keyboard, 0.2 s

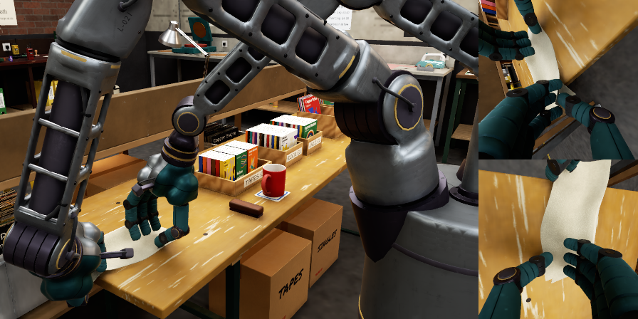R -219 542 962, -32 94 13, -77 -34 54, 24, tips 0 -27 232, 37 25 235, 0 25 234, -37 25 235. L -347 545 798, -15 64 75, 12 77 -63, 0, tips 0 13 231, 37 -3 232, 0 -16 236, -37 -1 232. Camera 580, 0 33 94, 100 -1 0

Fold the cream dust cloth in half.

R> a3 w4 L> w1
